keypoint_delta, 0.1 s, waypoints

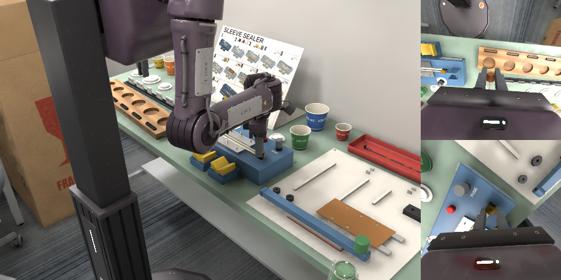R 106 697 1068, 1 100 0, -18 0 -98, 21. L -256 546 1349, 0 100 -1, -64 0 77, 17. Base. Camera 779, -3 52 85, 100 6 0

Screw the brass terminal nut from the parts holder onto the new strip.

R502500503504501473492501523 L499500499511500489490501515 B500500500
